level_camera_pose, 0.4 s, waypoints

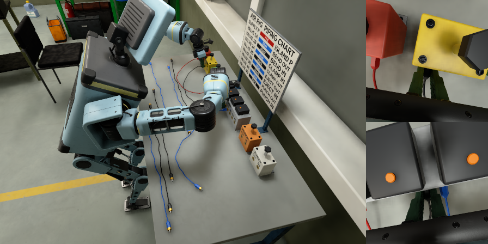R 219 813 872, 24 97 5, 22 0 -98, 14. L 133 812 1260, 23 97 5, 22 0 -98, 14. Base. Camera 861, 0 74 67, 100 0 0
R555703468524597505522500402014 L533703565523597505522500402014 B500500500

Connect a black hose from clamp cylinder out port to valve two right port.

R555703468526597505521500402000 L534703565526596506522500403000
